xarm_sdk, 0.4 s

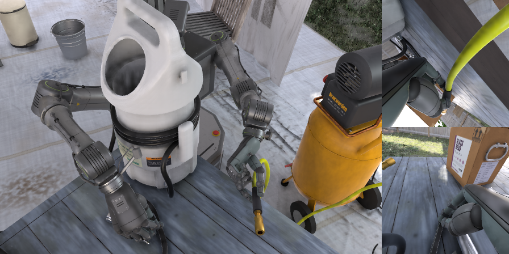R 582 -642 835, 22 40 -89, 86 -51 -1, 0, tips 16 57 145, 26 62 149, 4 59 148, -15 61 144, -32 63 130. L 737 -397 855, 85 -48 -22, 52 68 51, 4, tips 12 -41 147, 20 -71 149, 8 -53 75, -12 -51 66, -26 -49 61. Camera 942 -898 1667, -46 51 -72, 74 67 0
right.set_servo_cartesian([582.0, -642.3, 834.7, -179.1, -26.9, 58.7])
right.set_gripper_position(0)
right.move_thumb(16.2, 57.0, 145.1)
right.move_index(25.8, 61.8, 149.4)
right.move_middle(3.8, 59.5, 148.1)
right.move_ring(-14.7, 61.5, 144.4)
right.move_little(-32.5, 63.3, 130.3)
left.set_servo_cartesian([736.6, -397.4, 855.2, 113.3, 56.4, 79.9])
left.set_gripper_position(27)
left.move_thumb(11.6, -40.7, 146.7)
left.move_index(20.1, -71.1, 149.3)
left.move_middle(7.6, -53.1, 74.8)
left.move_ring(-11.9, -51.2, 66.3)
left.move_little(-26.1, -49.4, 60.7)

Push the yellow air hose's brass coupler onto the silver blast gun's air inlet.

right.set_servo_cartesian([581.9, -642.2, 834.8, -179.1, -26.9, 58.7])
right.move_thumb(23.7, 89.7, 125.7)
right.move_index(22.8, 38.3, 137.6)
right.move_middle(5.6, 49.5, 142.3)
right.move_ring(-14.7, 61.4, 144.4)
right.move_little(-32.6, 63.2, 130.3)
left.set_servo_cartesian([736.4, -397.2, 855.7, 113.1, 56.3, 79.7])
left.set_gripper_position(0)
left.move_thumb(22.8, -79.1, 129.3)
left.move_index(26.6, -29.0, 126.0)
left.move_middle(7.5, -53.1, 75.1)
left.move_ring(-12.1, -51.5, 65.9)
left.move_little(-25.4, -49.0, 61.0)
